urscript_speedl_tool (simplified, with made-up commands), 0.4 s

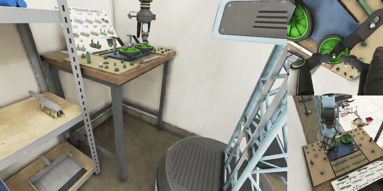R 6 122 952, 0 100 5, -9 -5 99, 24, tips 0 -25 157, 30 122 160, 0 23 160, -30 120 162. Base. Camera 1012, 2 49 87, 100 -3 0

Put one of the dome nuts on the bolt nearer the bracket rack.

speedl(in_tool([0.000, -0.002, -0.012, 0.00, 0.00, 0.00]), a=5)
rq_move(214)
set_thumb([0.000, 0.000, 0.000])
set_index([0.000, 0.000, 0.000])
set_middle([0.000, 0.000, 0.000])
set_ring([0.000, 0.003, -0.004])
set_base([0.000, 0.000, 0.000])
